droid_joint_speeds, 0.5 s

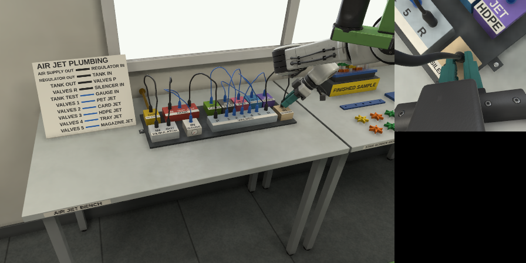R joints 27 62 95 74 -33 -98 -123, 626 -438 70, 57 17 -80, 28 -96 0, 15. Torso joints 545. Base. Camera 419 825 755, 37 -73 -57, -88 -47 2

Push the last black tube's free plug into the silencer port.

[0.01, -0.03, 0.00, -0.04, 0.03, 0.05, 0.01, 1.00, -0.001, 0.000, 0.000, 0.000]
